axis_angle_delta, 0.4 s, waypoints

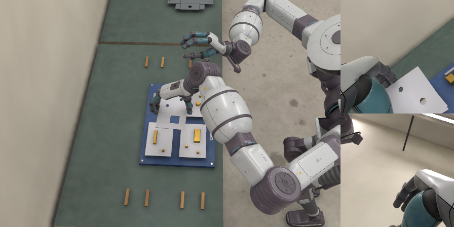R 712 -107 1169, 95 28 -13, 13 2 99, 40, tips 22 29 153, 30 88 154, 6 90 154. L 755 142 1098, 1 6 -100, -100 6 -1, 106, tips 21 6 153, 30 -120 154, 6 -121 154. Base. Camera 652 1089 2342, 7 -60 -80, -100 -7 -4

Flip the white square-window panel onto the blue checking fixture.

right position: -1.1 3.7 1.4; rotation: 0.26 -0.70 0.66 9.8; gripper: 4.2; thumb: -0.1 -0.2 0.0; index: 0.0 0.2 0.0; middle: 0.0 -0.1 0.0
left position: 2.8 -8.2 4.0; rotation: -0.08 0.03 -1.00 26.4; gripper: 9.2; thumb: 0.0 -0.6 0.1; index: 0.0 0.4 0.0; middle: 0.0 0.1 0.0
base: 0.0 0.0 0.0
